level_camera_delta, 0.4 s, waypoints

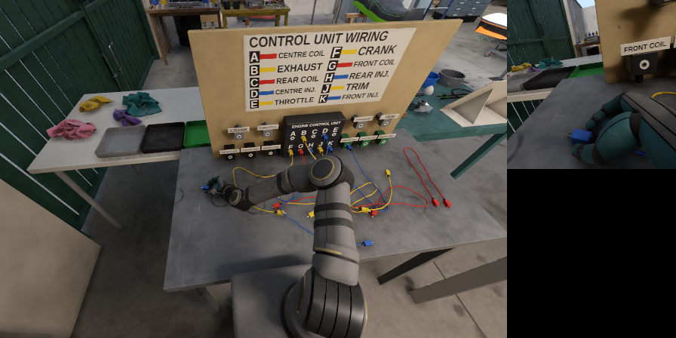R -188 693 501, -81 58 9, 12 0 99, 14, tips 13 21 104, 13 59 105, 5 36 62. Base. Head -8 49. Camera 707, 0 75 66, 100 0 0

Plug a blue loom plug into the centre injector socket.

R497504501500500500494t500505501i499494501m501500499 B500500500
